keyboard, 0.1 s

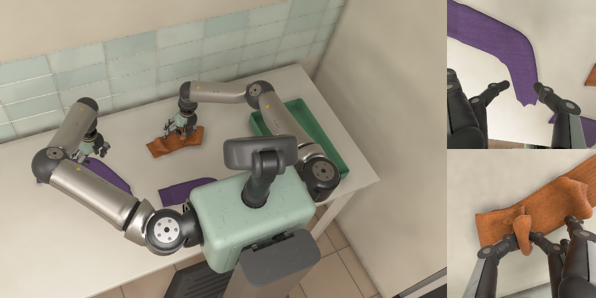R 6 1529 1047, -4 100 0, -100 -4 -4, 1, tips 0 -8 145, 23 78 145, 0 11 146, -23 78 145. L -322 1442 849, 0 100 0, 83 0 56, 40, tips 0 29 145, 23 -103 129, 0 -28 146, -23 -103 129. Base. Camera 2364, 10 84 54, 99 -11 0

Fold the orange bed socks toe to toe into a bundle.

R> a1 r1 x1 thumb 0 -19 7 index 0 8 -5 middle 0 22 11 ring 0 8 -5
